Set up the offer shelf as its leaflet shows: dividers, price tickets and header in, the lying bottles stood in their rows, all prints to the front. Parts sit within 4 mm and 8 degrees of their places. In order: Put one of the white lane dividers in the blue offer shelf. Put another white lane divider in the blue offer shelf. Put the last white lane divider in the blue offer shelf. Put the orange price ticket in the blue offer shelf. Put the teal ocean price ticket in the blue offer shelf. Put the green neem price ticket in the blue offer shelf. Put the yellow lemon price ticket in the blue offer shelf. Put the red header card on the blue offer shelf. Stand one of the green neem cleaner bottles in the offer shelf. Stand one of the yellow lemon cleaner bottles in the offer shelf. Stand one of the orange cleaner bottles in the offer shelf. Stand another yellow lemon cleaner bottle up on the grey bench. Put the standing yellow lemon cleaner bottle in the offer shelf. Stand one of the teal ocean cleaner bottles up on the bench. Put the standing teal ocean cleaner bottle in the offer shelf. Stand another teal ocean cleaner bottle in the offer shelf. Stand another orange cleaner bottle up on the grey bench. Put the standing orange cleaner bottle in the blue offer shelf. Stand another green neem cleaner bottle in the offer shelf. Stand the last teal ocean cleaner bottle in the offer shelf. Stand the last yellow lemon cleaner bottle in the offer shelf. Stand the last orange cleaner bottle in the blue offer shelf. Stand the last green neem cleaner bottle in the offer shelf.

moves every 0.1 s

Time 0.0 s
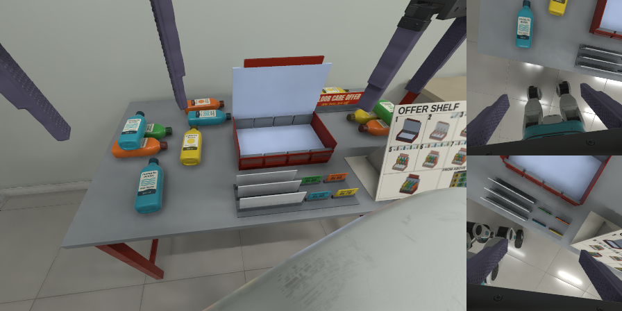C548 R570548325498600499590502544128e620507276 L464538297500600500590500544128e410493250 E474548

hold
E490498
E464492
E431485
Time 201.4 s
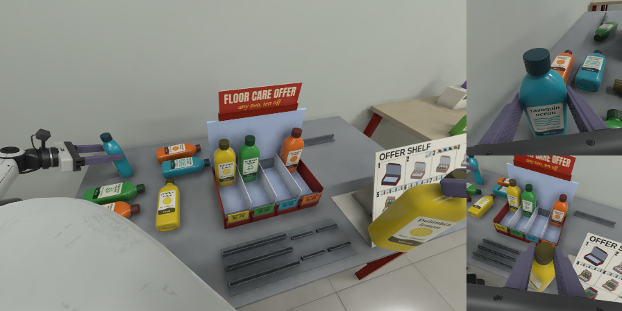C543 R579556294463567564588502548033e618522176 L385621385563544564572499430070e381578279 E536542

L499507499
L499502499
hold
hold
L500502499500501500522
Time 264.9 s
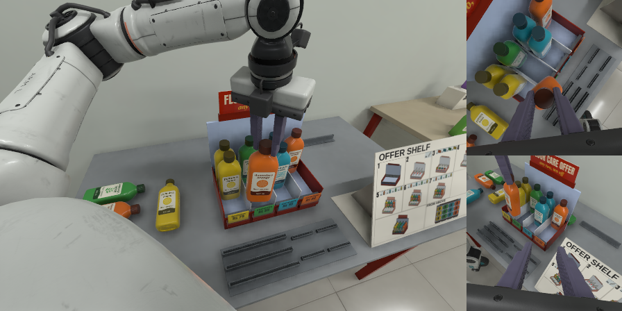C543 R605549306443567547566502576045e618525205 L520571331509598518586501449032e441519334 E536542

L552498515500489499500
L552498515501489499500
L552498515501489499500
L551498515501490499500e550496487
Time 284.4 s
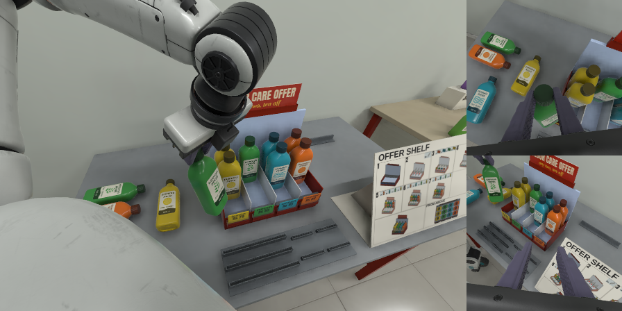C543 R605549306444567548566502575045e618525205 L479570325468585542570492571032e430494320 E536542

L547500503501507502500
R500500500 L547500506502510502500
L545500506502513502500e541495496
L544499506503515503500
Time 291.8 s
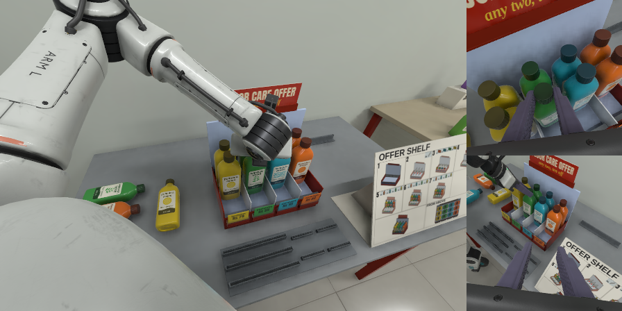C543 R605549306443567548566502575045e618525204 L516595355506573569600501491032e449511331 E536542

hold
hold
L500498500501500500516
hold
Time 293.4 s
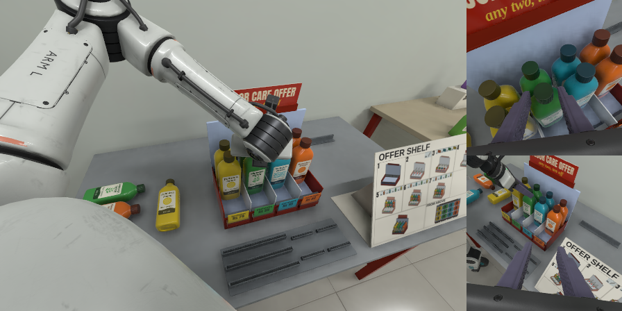C543 R605549306443567548566502575045e618525205 L515595355506572569600501491048e449511331 E536542

hold
L500496497
L500490492
L499481484
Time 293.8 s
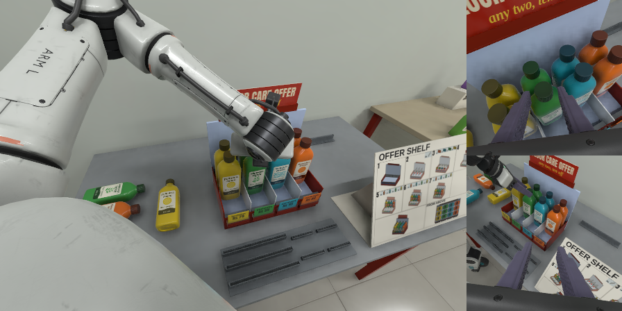C543 R605549306443567548566502575045e618525205 L515592352506572569600501491048e449510331 E536542

L498476479498499500500
L496480480493496499500e493486494
L493489483488493498500
L492495486486491497500
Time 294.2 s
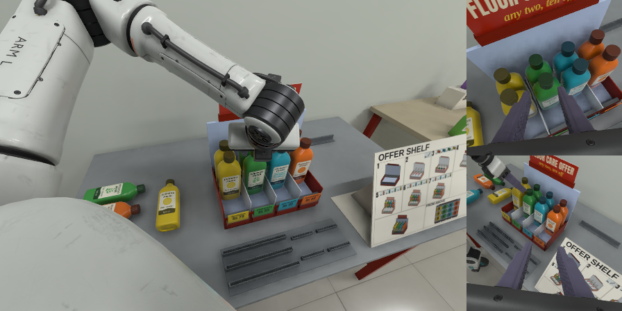C543 R605549306443567548566502575045e618525205 L513585344503580560600498498048e446505329 E536542

L492499489485491498500
L493500490484491498500
L493500490484491497540
L493499489484491497540
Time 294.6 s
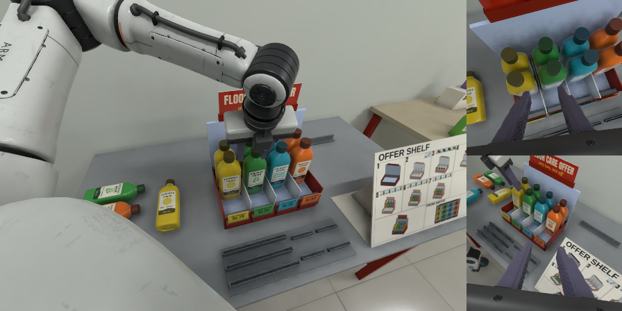C543 R605549306443567548566502575045e618525205 L510584339499592540599495513050e439507329 E536542

L493499489484491497540
L494498489485490498535
L494498489485491498500
L494498488484491497500
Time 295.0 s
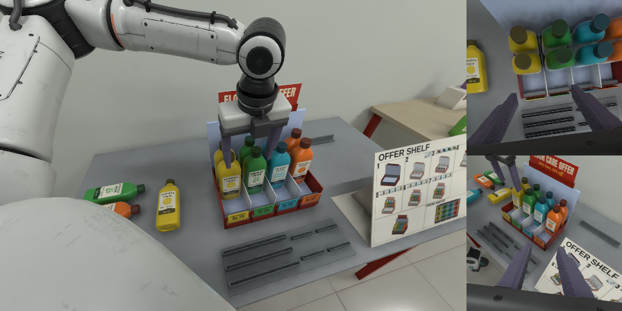C543 R605549306443567548566502575045e618525205 L507584334499599517596496527096e433510330 E536542

R500500500 L493498489484491497500
L493498489485491498500
L494498489485491498500
L495497489484491497500e488506499
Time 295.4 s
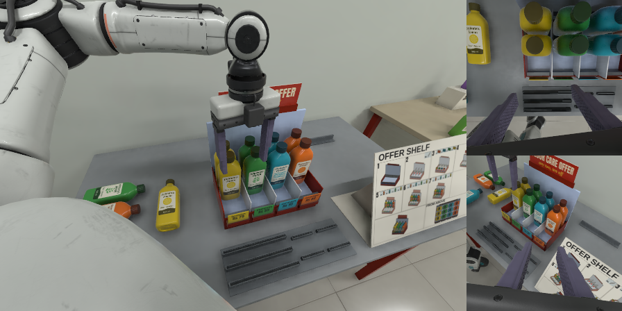C543 R605549306443567548566502575045e618525205 L504583329502600493591501541096e428514330 E536542

L495497490484491497500
L495496490485491497500
L494496489485490498500
L494496489484490498500
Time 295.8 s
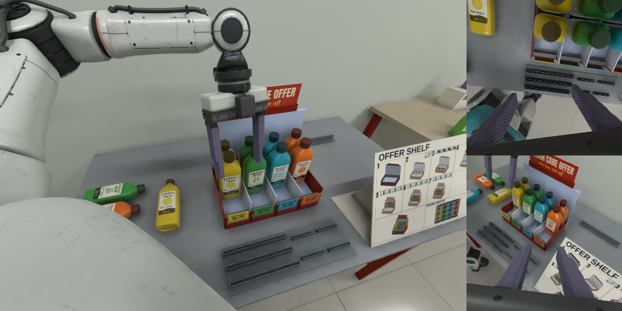C543 R605549306443567548566502575045e618525205 L502581324509595471584508553096e422517330 E536542

L495496489484491497500
L495496490485491497500
L494496490485491497500
L487501490484493497500
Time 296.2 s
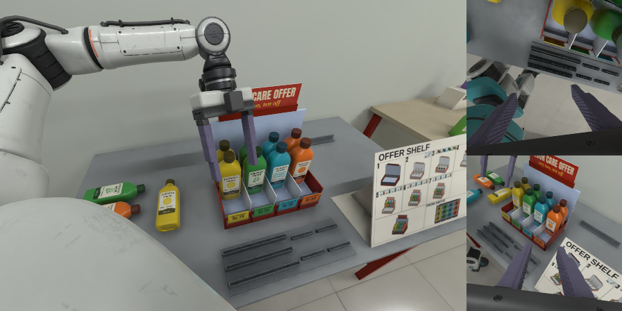C543 R605549306443567548566502575045e618525205 L499579320519586452577518561096e416523329 E536542

L478508492485495496500
L468518496490499495500
L462526498495503495500
L459530501498505495500
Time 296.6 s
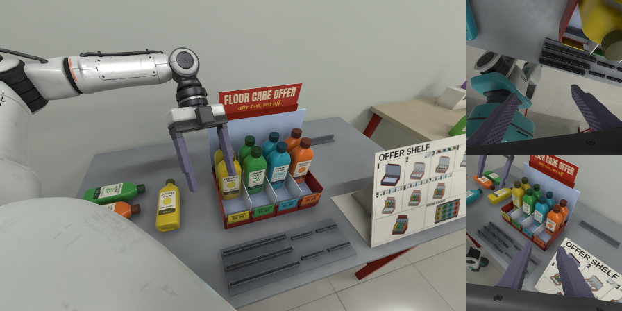C543 R605549306443567548566502575045e618525205 L485588318525577441579520558096e403532324 E536542

L459530503500507495500
L459531503501507496500
L460531503501507496500
L459531504501507496500
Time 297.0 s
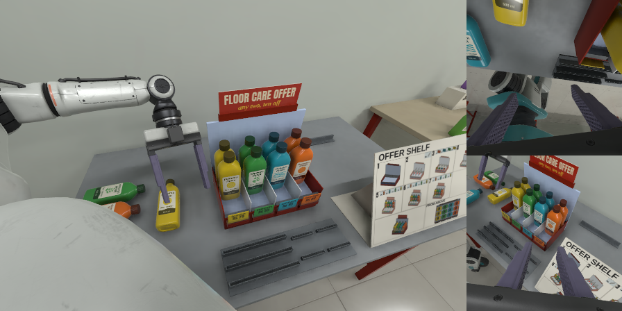C543 R605549306443567548566502575045e618525205 L467602320524575439586513550096e392538316 E536542

L459531504500507496500
L459530504500506495500
L459530504501506495500
L459530504501507496500
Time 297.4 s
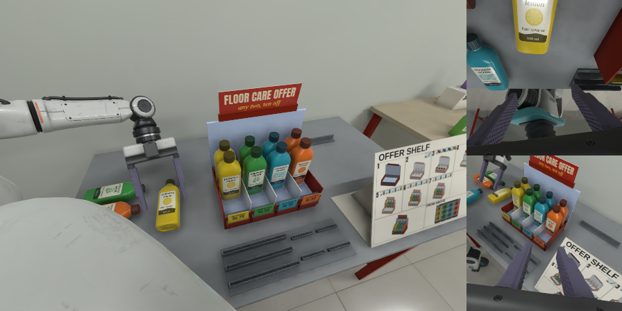C543 R605549306443567548566502575045e618525205 L449615321525574437591506542096e386542309 E536542

L461529503501507496500
L466525503501506497500
L473519502501504498500
L482513501501503498500
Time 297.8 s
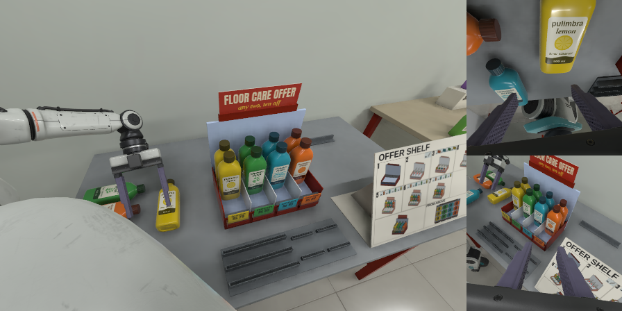C543 R605549306443567548566502575045e618525204 L435625322523573435594501535096e385542307 E536542

L490508501
L496504501500501500500
hold
hold
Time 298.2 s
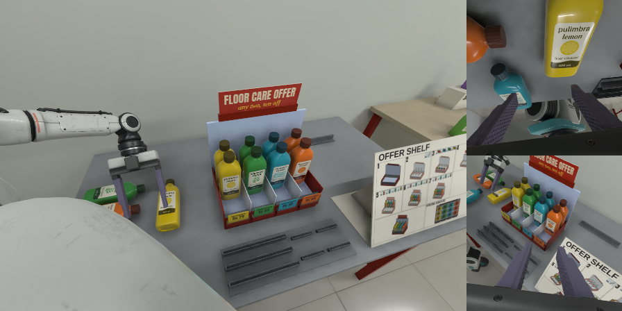C543 R605549306443567548566502575045e618525204 L434626322523573435594500534096e385543308 E536542

hold
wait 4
B496500500
B484500500
L500499500 B468500500
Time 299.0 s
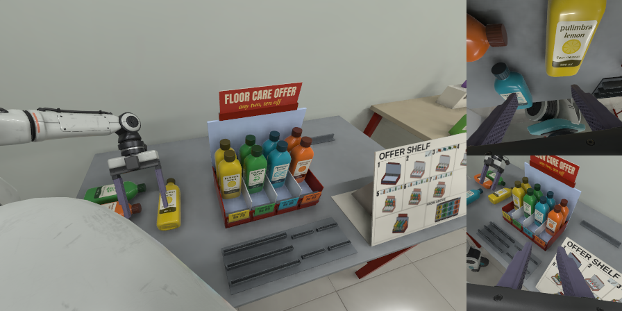C543 R605549306443567548566503575045e617525204 L433626322523573435594501533096e384542307 E536542

B455500500
B450500499
B454500499
B465500500
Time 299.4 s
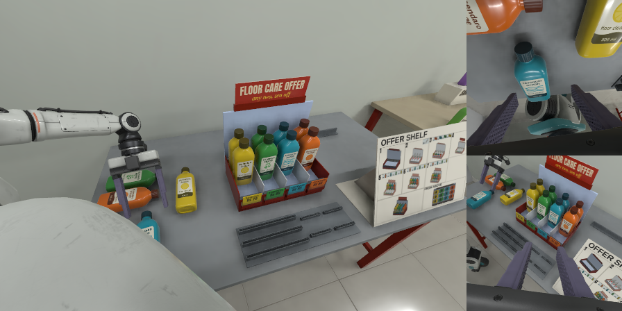C542 R605549306444567548566502575045e618525205 L434626323523573435594500534096e385543308 E536542

B481500500
hold
hold
hold
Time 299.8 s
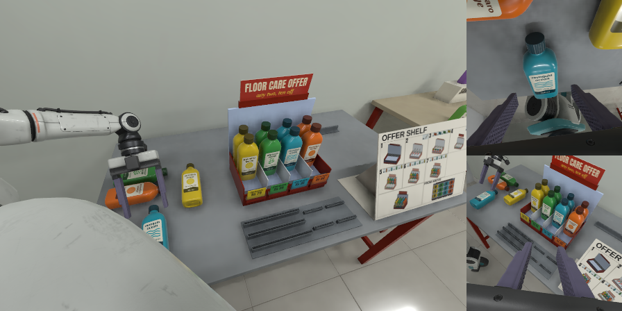C543 R605549306444567548566502575045e618525204 L434626323523573435594500534096e385542307 E536542

hold
hold
hold
hold
L500503499
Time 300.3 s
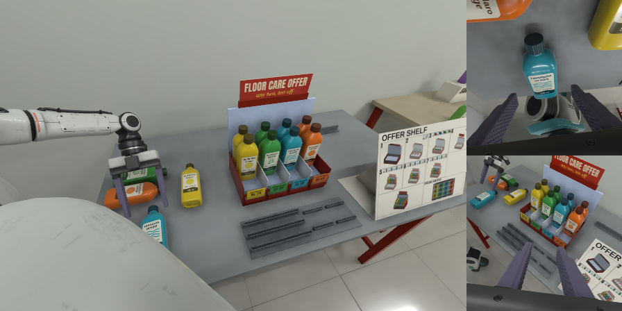C543 R605549306443567548566502575045e618525204 L434626323523573435594500534096e385542308 E536542

L500508498
L500515496
L501520495
L501523494
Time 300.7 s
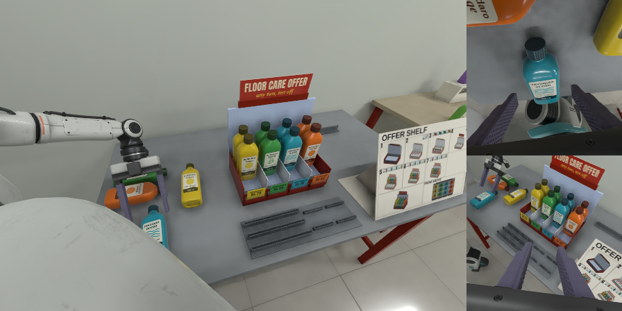C543 R605549306443567548566502575045e618525205 L434632321523572435594500533096e386543309 E536542

L501524494501500500500
L502524493
L502522491
L502518491
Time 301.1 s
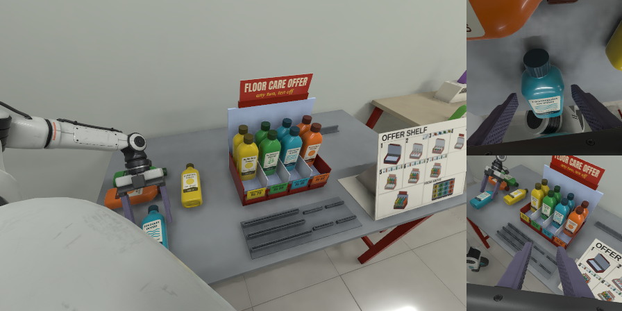C543 R605549306443567548566502575045e618525205 L435642318523573435594500533096e389544312 E536542

L503514493
L502509495
L501505497
L500502499
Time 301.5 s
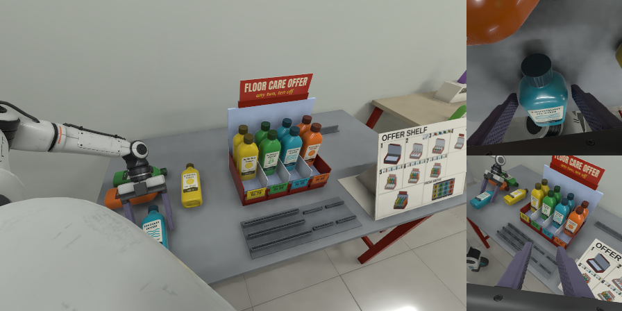C543 R605549306443567548566502575045e618525205 L435647315523573436594500533096e390545313 E536542

L500501499
hold
L500500500
L500500501500500500460
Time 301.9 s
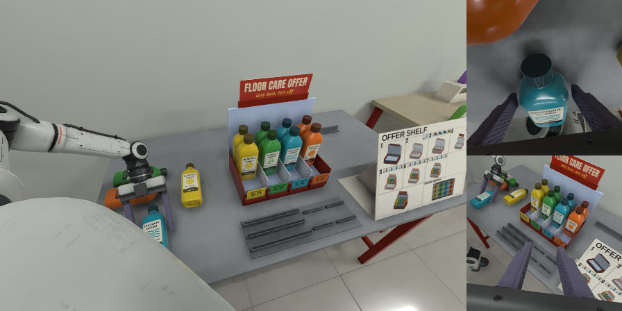C543 R605549306443567548566502575045e618525205 L435647315523573436594500533096e390545313 E536542

L500500501500500500460
L500500500500500500460
L500500500500500500460
L500500500500500500460
L500500500500500500490
L500500500500500500490
L500500500500500500490
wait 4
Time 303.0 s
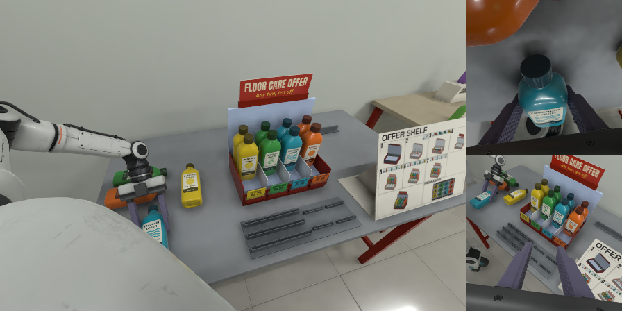C543 R605549306443567548566502575045e618525205 L436647315523573436594500534070e390545313 E536542

L500496500
L500490500
L501480500
L503473500
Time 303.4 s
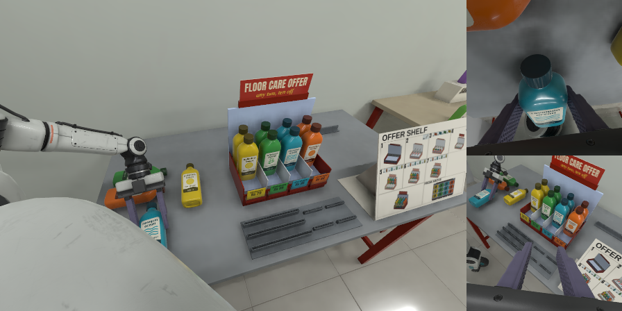C543 R605549306443567548566502575045e618525204 L436641315523574436594500534070e388544311 E536542

L511466505501500500500
L519462509503501501500
L527465512505502502500
L532469513506502502500
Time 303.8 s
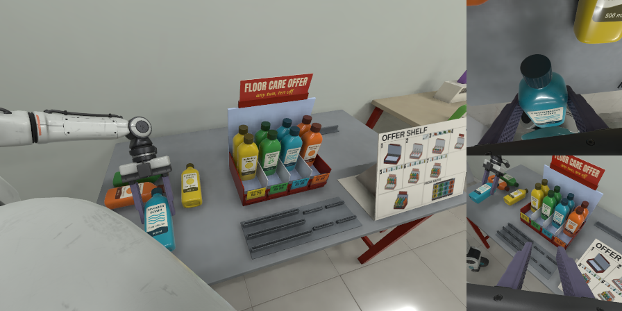C543 R605549306443567548566502575045e618525205 L445627320519579441595500532070e385542308 E536542

L534471515508501503500
L534472516510501503500
L535473516512502503500
L535473515514502504500
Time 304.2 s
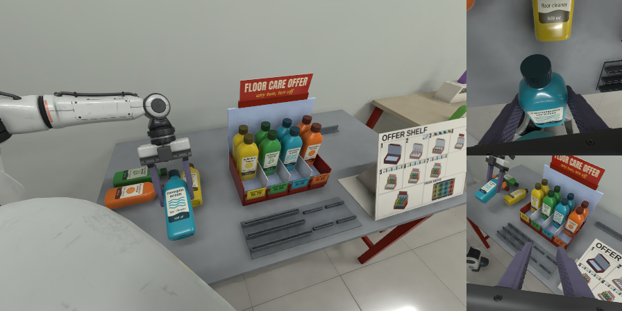C543 R605549306444567548566502575045e618525204 L460615327513589456596501529070e389541313 E536542

L534473515515501504500
L533475515515501504500
L532478515514501504500
L532481514515500504500
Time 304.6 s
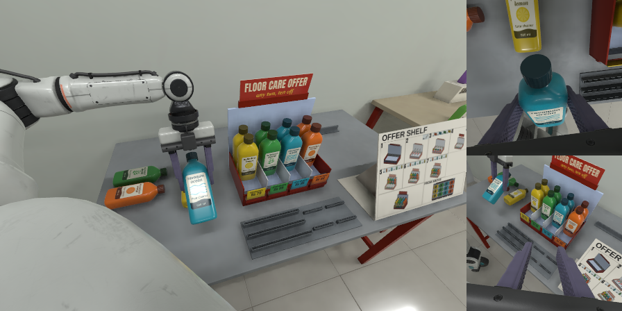C543 R605549306444567548566502575045e618525204 L474606333505597478596501528070e398538320 E536542

L533484513515500504500e528486519
L533486512515500504500
L534486512515500504500
L534487512515500504500
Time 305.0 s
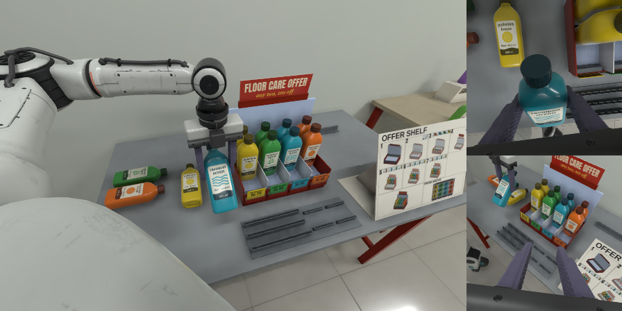C543 R605549306444567548566502575045e618525204 L488600339498600502596501529070e412532329 E536542

L534487512516501505500
L534487512516501505500e544483512
L534486512515501504500
L535486513515501504500
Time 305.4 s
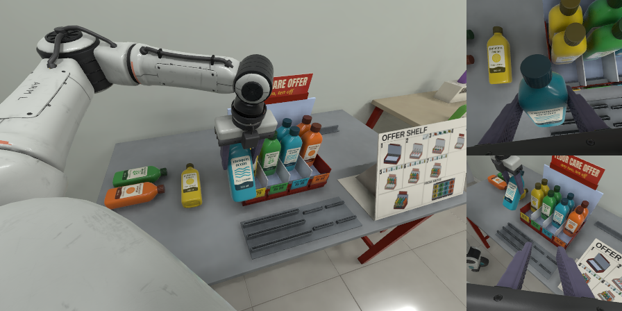C543 R605549306444567548566502575045e618525204 L503595345491596526596501528070e432525334 E536542

L536487513516501504500
L537488514516501504500e550487499
L539490516516501504500
L541493517516501504500
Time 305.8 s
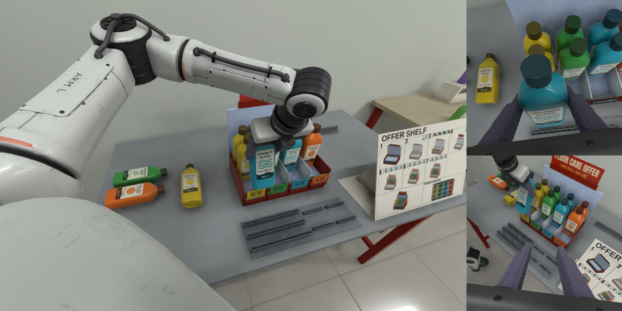C543 R605549306444567548566502575045e618525204 L520591351485586549596501527070e454521334 E536542

L541497518515501504500
L542498520513501503500e548502486
L542499520512501503500
L542498520511501502500
